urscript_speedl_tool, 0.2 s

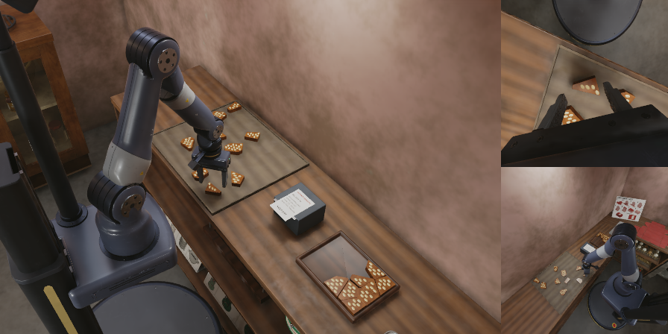R -122 1066 1041, 0 100 -1, -97 0 25, 67. Base. Camera 1130, 0 69 72, 100 0 0

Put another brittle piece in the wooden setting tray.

speedl(in_tool([0.001, 0.002, 0.042, 0.00, 0.00, 0.00]), a=5)
rq_move(100)
set_base([0.000, 0.000, 0.00])
